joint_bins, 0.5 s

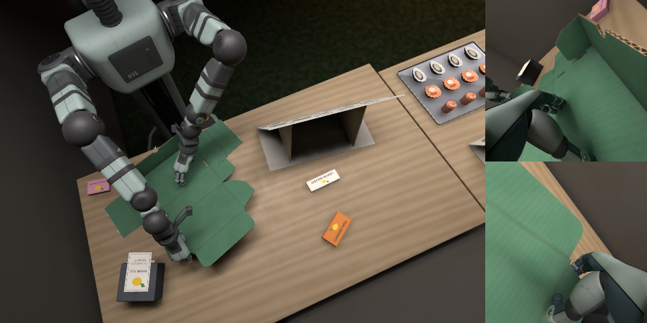R joints 109 -1 7 55 13 -28 4, 675 -187 838, -19 3 -98, 96 -18 -19, 34, tips 14 15 91, 14 65 92, 3 57 106, -8 34 55. L joints 109 6 44 109 12 19 -57, 421 -65 793, 3 -2 -100, -50 87 -3, 81, tips 13 10 102, 18 -89 104, 4 -90 105, -11 -90 102. Torso joints 679. Base. Camera 850 -12 1732, -33 15 -93, 54 84 -6

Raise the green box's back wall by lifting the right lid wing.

142 130 129 145 129 131 128 106 128 128 128 128 128 128 128 128 128 128 128 128 128 128 128 128 128 128 128 229 128 128 128 128 128 128 128 128 128 128 128 128 128 128 128 128
